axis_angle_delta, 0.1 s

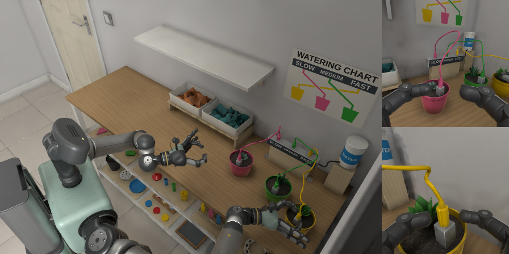R 706 -475 119, 85 -53 -5, -53 -85 0, 34, tips 0 -27 129, 23 101 131, 0 25 131, -23 100 132. L 551 -86 219, 95 -32 0, -32 -95 0, 35, tips 0 27 129, 23 -103 129, 0 -25 131, -23 -103 129. Base. Camera 86 -764 1107, 38 63 -68, 85 -53 -3

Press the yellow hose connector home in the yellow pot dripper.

right position: 0.0 0.0 0.0; thumb: 0.0 0.0 0.1; index: 0.0 0.2 -0.1; middle: 0.0 0.0 0.0; ring: 0.0 0.3 -0.3
left position: 0.0 0.0 0.0; gripper: 3.5; thumb: 0.0 0.0 0.1; index: 0.0 0.0 0.0; middle: 0.0 0.0 0.0; ring: 0.0 0.0 0.0
